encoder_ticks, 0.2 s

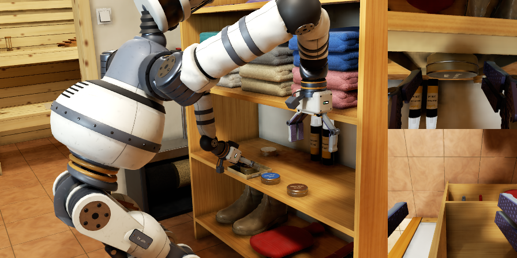R joints 170 51 30 117 -70 -63 45, 397 -281 271, 0 0 -100, 0 100 0, 120. L joints 116 10 6 82 -1 51 -6, 578 270 33, 81 8 -58, -10 100 0, 88. Torso joints 310. Camera -393 -1106 617, 46 86 -25, 87 -48 -6
3977,2625,2395,3375,1255,1330,2564,120,3364,2157,2111,2984,2036,2633,1981,88,310

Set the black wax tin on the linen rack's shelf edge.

3976,2625,2395,3375,1255,1330,2564,120,3364,2155,2112,2984,2045,2634,1979,60,310
